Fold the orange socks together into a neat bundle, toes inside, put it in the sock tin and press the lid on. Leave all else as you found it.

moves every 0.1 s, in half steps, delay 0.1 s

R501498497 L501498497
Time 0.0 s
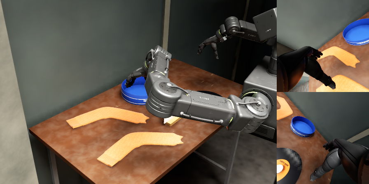C532 R595683639500600500417500556081t513490603i518589604m503589605r489590602l476588586e686662632 L507683554500600500583500444081t513510603i518411604m503410605r489410602l476412586e524640464

B502503498
B509512492
B517524483
B525534476
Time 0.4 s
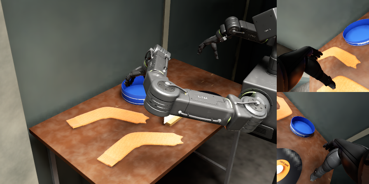C532 R595682639500600500418500557081t513490603i518589604m503589605r489590602l476588586e685663631 L506682555499600499582500443081t513510603i518411604m503410605r489410602l476412586e521640465

B531541471
B534546468
L503500501 B535548466
B534546467
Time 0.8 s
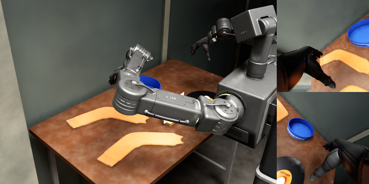C532 R583683635500600500424500565081t513490603i518589604m503589605r489590602l476588586e674663621 L486683560500600500577500436081t513510603i518411604m503410605r489410602l476412586e497640468

B531541470
B525534476
B518524483
B509512491
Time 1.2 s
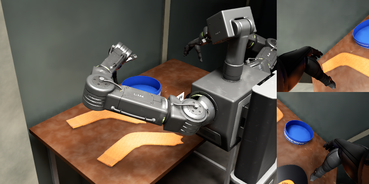C532 R574682632501600500429501571081t513490603i518589604m503589605r489590602l476588586e664662610 L471683566500600500571500429081t513510603i518411604m503410605r489410602l476412586e473640474

hold
hold
hold
R497500499
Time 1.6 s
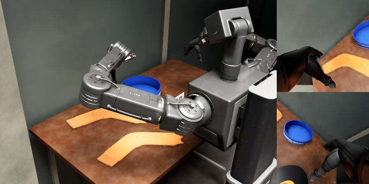C532 R575682632500600500430500572081t513490603i518589604m503589605r489590602l476588586e662662608 L471682567499600500570500429081t513510603i518411604m503410605r489410602l476412586e469640475

hold
hold
hold
hold
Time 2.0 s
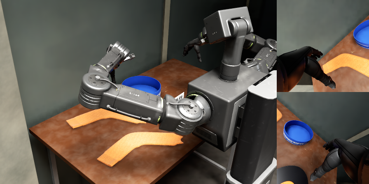C532 R573683632500600500430500572081t513490603i518589604m503589605r489590602l476588586e662662608 L470683567500600499570500429081t513510603i518411604m503410605r489410602l476412586e469640476

hold
hold
hold
R500498496
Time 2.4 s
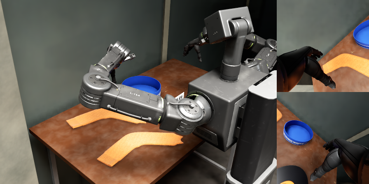C532 R574683632500600500430500572081t513490603i518589604m503589605r489590602l476588586e662662608 L470683567500600500570500429081t513510603i518411604m503410605r489410602l476412586e469640475

R495500492495498503500
R484500482488498507500
R471502469478496514500
R460500454468494520500
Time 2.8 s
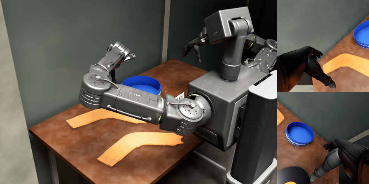C532 R572683631497600495430502571081t513490603i518589604m503589605r489590602l476588586e661663608 L470683567500600500570500429081t513510603i518411604m503410605r489410602l476412586e469640476

R450496442456492525500e486504511
R440488429447494528500e482502513
R433476419436494533500e476502515
R427460409423496536500e473502517
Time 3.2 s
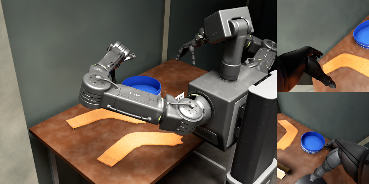C532 R562682619483593468426510566081t513490603i518589604m503589605r489590602l476588586e659664610 L470683567500600500570500429081t513510603i518411604m503410605r489410602l476412586e469640476

R425442405412498536500e467504518
R424420408402502535500e465500519
R425400417391506533500e461500520
R427382432381510529500e456494520
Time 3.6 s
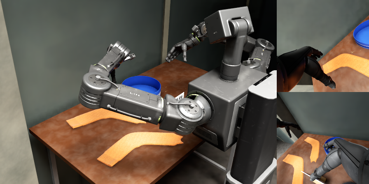C532 R547670601466557425421527556081t513490603i518589604m503590605r489590602l476588586e653664613 L470683567500600500570500429081t513510603i518411604m503410605r489410602l476412586e469640476

R427370454372512521500e454490521
R426364483365516513500e450484522
R423366512357520504500e449482520
R420378545353526495500e447476517 Le501498502
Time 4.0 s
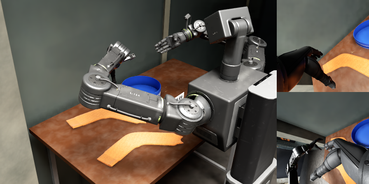C532 R533644594457483412420552529081t513490603i518589604m503590605r489590602l476588586e645662617 L470683567500600500570500429081t513510603i518411604m503410605r489410602l476412586e469640475

R414402574351528484500e446470512
R411432595350530475500e448464511
R409468608350534466500e444460509
R413506613352536458500e447454505
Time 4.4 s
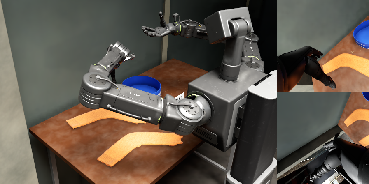C532 R517625609441427466427567484081t513490603i518589604m503590605r489590602l476588586e635657620 L470683567500600500570500429081t513510603i518411604m503410605r489410602l476412586e469640475

R421540608356538453500
R436560587361536450500
R455562556363530451500e459446495
R477556531363528458500e467448492
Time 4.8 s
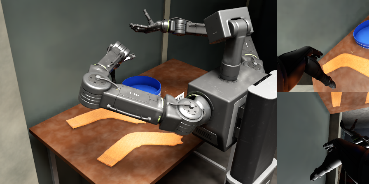C532 R503633630423451541437551442081t513490603i518589604m503590605r489590602l476588586e626649620 L470683567500600499570500429081t513510603i518411604m503410605r489410602l476412586e469639475

R492552510364526460500e473452491
R505558504369530459500e475456490
R516576507377536454500e477458489
R533594515388542445500e477464489
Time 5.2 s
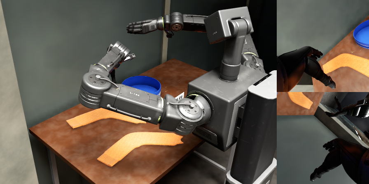C532 R501646635429520568432510427081t513490603i518589604m503590605r489590602l476588586e621641619 L470683567500600500570500429081t513510603i518411604m503410605r489410602l476412586e469639475

R548598513397542439500e478470490
R557586500406538440500e478474490
R558564487415534447500e480476491
R553544476424530453500e479478492
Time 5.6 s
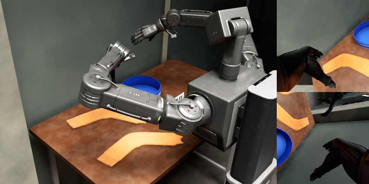C532 R511665636464580549416495446081t513490603i518589604m503590605r489590602l476588586e618635617 L470683567500600500570500429081t513510603i518411604m503410605r489410602l476412586e469639475

R549524472434526458500e480480491
R540512470444520467500e481484493
R533502473455516474500e484488493
R526498477464512480500e488490496
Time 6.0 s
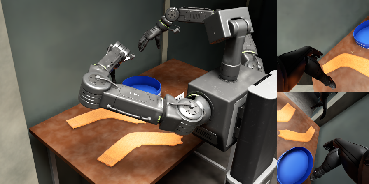C532 R519670631489598519408497460081t513490603i518589604m503590605r489590602l476588586e616631615 L470683567500600500570500429081t513510603i518411604m503410605r489410602l476412586e469639475

R520494483474508485500e489492497
R511496488485504491500
hold
hold
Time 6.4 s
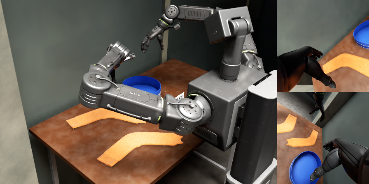C532 R523670627500600500406500466081t513490603i518589604m503590605r489590602l476588586e615629615 L470683567500600500570500429081t513510603i518411604m503410605r489410602l476412586e469639475

hold
hold
hold
R503498498
hold
hold
R502498496
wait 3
R497514483500498500500t500505501i500495501m500494500r500494500l500496502 L485516498500506500500t500495501i500505501m500506500r500506500l500504502
R491532466500494500500t500511501i500489501m500489500r500489500l500492504 L464536499500512500500t500489501i500511501m500511500r500511500l500508504
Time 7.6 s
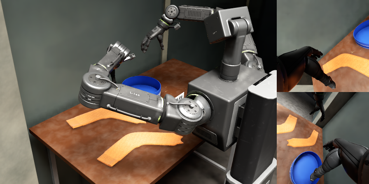C532 R523670627500600500406500466081t513490603i518589604m503590605r489590602l476588586e615629615 L470683567500600500570500429081t513510603i518411604m503410605r489410602l476412586e469639475

R482554448500488500500t500511501i500487501m500488500r500488500l500492504 L437560501500518500500t500489501i500513501m500512500r500512500l500508504e491534489
R475570438500486500500t500512500i500489500m500488500r500488500l500494503 L419576506500522500500t500488500i500511500m500512500r500512500l500506503e491538494
R473584430500484500500t500511500i500490500m500488500r500489500l501492502 L412588505501526502500t500489500i500510500m500512500r500512500l501508502
R473590423498482501500t500505500i500499500m500499500r500495500l501493502e463522504 L409592502503526501500t500495500i500501500m500501500r500506500l501507502
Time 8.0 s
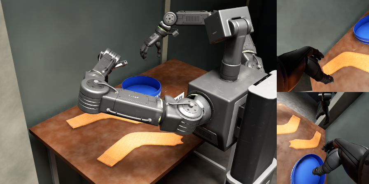C532 R520679619500600500408500461061t513502605i518575606m503576605r490576602l476579590e613631616 L461692568500600499563499422061t513498605i518425606m503424605r490424602l476421590e468644474

R473590418498482501500t501517498i500492499m500496499r500496500l500493501 L406594500503528501500t501483498i500508499m500504499r500504500l500507501
R474586417500482500500t500503500i500497500m500497500 L402596497501526502500t500497500i500503500m500503500
R473586418500482500500t500510499i500494500m500494500 L406596500501526502500t500490499i500506500m500506500
R474586420498482501500t499495500i500501500m500498500 L416590501501524502500t499505500i500499500m500502500
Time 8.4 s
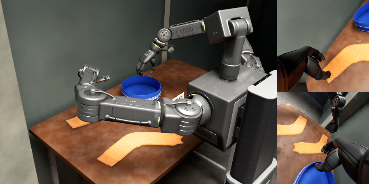C532 R515695605500600500413500451040t513516604i518567605m503569605r490569602l477570592e606635616 L444709569501600499548499412040t513484604i518433605m503431605r490431602l477430592e467654474

R473588423498482501500e439538496 L432572500504520502500
R473588423498482501500m500501500e435536491 L450552498502514503500m500499500
R477584425501484502500 L470528497502508503500
R482576429501486502500 L487510498501504502500
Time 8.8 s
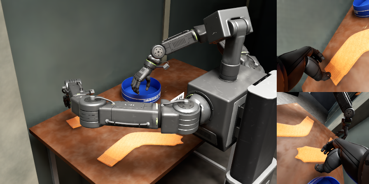C532 R509711591501600500419500441043t512512604i518567605m503567605r490568602l477570592e595641615 L430723569500600500536500407043t512488604i518433605m503433605r490432602l477430592e467664480

R487560442501488502500
R491544456498490501500 L504498500
R496524474
hold
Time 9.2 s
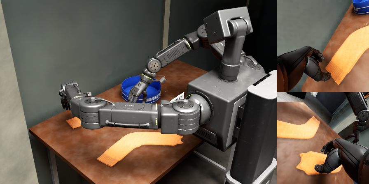C532 R506723580500600500424500435044t512511604i518568605m503568605r490568602l477570592e586647613 L428725569500600500535500406044t512489604i518432605m503432605r490432602l477430592e467665481

R502500499501500502500
hold
hold
hold
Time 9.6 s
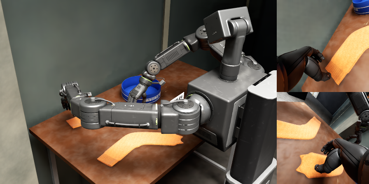C532 R505725579500600500425500434044t512511604i518568605m503568605r490568602l477570592e586648613 L428725569500600500535500406044t512489604i518432605m503432605r490432602l477430592e467665480

hold
L504496500
hold
L504496500
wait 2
R507524503 L507522503
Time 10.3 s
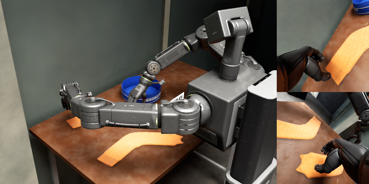C532 R505725579500600500425500434044t512511604i518568605m503568605r490568602l477570592e586648613 L428725569500600500535500406044t512489604i518432605m503432605r490432602l477430592e467665480

R509548504 L508546505
R512564504e492542503 L510564508
R509562504e487538498 L509562506
R508552502 L509552504e505522520
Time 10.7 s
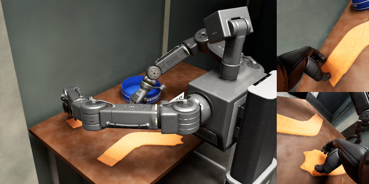C532 R507733580500600500425500434044t512511604i518568605m503568605r490568602l477570592e585652614 L429733570500600500535500406044t512489604i518432605m503432605r490432602l477430592e467668482

R506538499 L507540500
R506520499 L506522499
R503510498
hold
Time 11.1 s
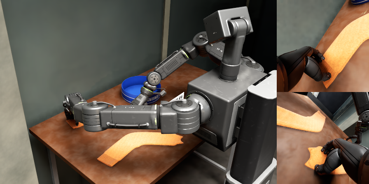C532 R507740580500600500425500434044t512511604i518568605m503568605r490568602l477570592e584656613 L430740570500600500535500406044t512489604i518432605m503432605r490432602l477430592e468671484

hold
R503500501
Rt501500501
Rt501503500i500497500m500498500r500497500l500498500 Lt500497500i500503500m500503500r500503500l500501500
Rt500505500i500495500m500495500r500495500l500496500 L503498501t500495500i500505500m500505500r500505500l500504500
Rr500495500 L503496501r500505500
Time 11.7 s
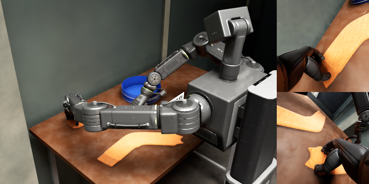C532 R507740580500600500425500434042t513512604i517567605m503567605r490567602l477568592e584657614 L430740570500600500535500406042t512488604i518433605m503434605r490433602l477431592e468672484

R501500502t500504500i500495500m500496500r500495500l500496500 Lt500496500i500505500m500505500r500505500l500503500
Rt500504500i500495500m500496500r500495500l500496500 Lt500496500i500505500m500505500r500505500l500503500
R500500500i500495500m500496500r500495500l500496500 Li500505500r500505500l500504500
R500500500t500504500i500495500m500496500r500495500l500496500 Lt500497500i500505500m500505500r500505500
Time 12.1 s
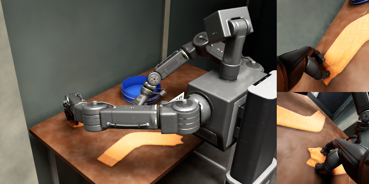C532 R507740580500600500425500434032t513517604i517561605m503561605r490560602l477563592e584657614 L430740570500600500535500406030t512483604i518440605m503440605r490440602l477436592e468671484

R500500500t500504500i500495500m500496500r500495500l500496500 Lt500497500i500505500m500504500r500505500l500504500
R500502500t500504500i500495500m500496500r500495500l500495500 L503498501t500496500i500505500m500505500r500505500l500504500
R500500500t500504500i500495500m500496500r500495500l500495500 Li500505500m500505500r500505500l500504500
Rt500504500i500495500m500496500r500495500l500494500 L504498502t500496500i500505500m500505500r500505500l500505500
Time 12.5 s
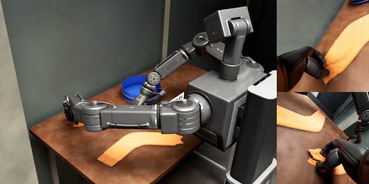C532 R506740580500600500425500434023t513521604i517555605m503556605r490554602l476558592e584657613 L430740571500600500535500406021t512479604i518446605m503446605r490446602l477441592e468671484

R500500500t500504500i500495500m500496500r500495500l500494500 Lt500496500i500505500m500505500r500505500l500505500
Rt500504500i500495500m500496500r500494500l501494500 Lt500496500i500505500m500505500r500505500l500506500
R500500500t500505500i500495500m500496500r500494500l501494500 L504498500t500496500i500506500m500505500r500505500l500506500
R500500500t500505500i500494500m500496500r500494500l500494500 Lt500496500i500506500m500505500r500506500l500506500
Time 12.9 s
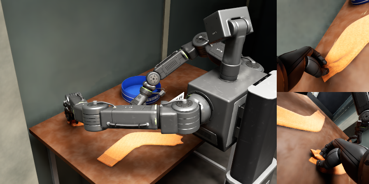C532 R506740580500600500425500434013t513525605i518550606m503552605r490547603l477550592e583657613 L430740571500600500535500406011t513475604i518452606m503452605r490452602l476447592e468671485

R500500500t500505500i500494500m500496500r500494500l500494500 L504498500t500496500i500506499m500505500r500506500l501506500
R500500500t500506500i500493499m500496500r500494499l500494500 Lt500495500i500507499m500505500r500506500l501506500
Rt500506499i500493498m500496500r500495499l500494499 Lt500495500m500505500r500505500l500506499
R501502502t500507499i500493498m500495500 L504496500t500494500i500504499m500506500l500506499
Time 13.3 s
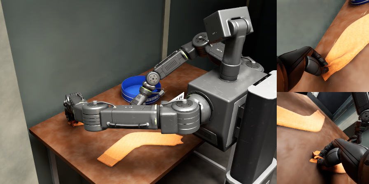C532 R506739580500600500425500434004t513529605i518544606m503547605r489540602l476543592e583657613 L431740571500600500535500406002t513472605i518458605m503457606r489460603l477455592e468671485

R501502502t500503499m500495500 Lt500493499m500505499
Ri499498499m500495499 Lt500495499i499501500m500503499
Rm500494499 Lt501480493i498509496m501507496
Rt500505499i500497499m500498500 Lt503468485i498516492m501510494
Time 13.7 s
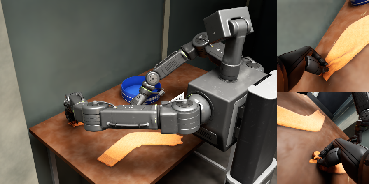C532 R505739580500600500425500434002t513528605i518542606m503543606r489538602l476540591e583658613 L431739571500600500535500406000t513471606i518458605m503460607r489462603l477460591e468671485

Rt501519494i499490496m500497498 Lt505461477i498521488m502513492
Rt503532486i498484492m501493495 Li498521489
R500498500t505540478i497479489m501490494 L503496501
R494484501 L509484504t505462478
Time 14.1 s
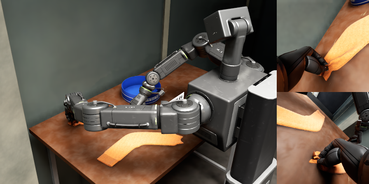C532 R505739580500600500425500434001t513529605i518543606m503543605r489538602l476540591e583658613 L431739571500600500535500406000t513469605i518458606m503460606r489462603l477460591e468671485

R485468502t505538478 L519466507m502512493
R473448502 L530448510
R464436503i496477488 L541440512
R457436503 L546440516
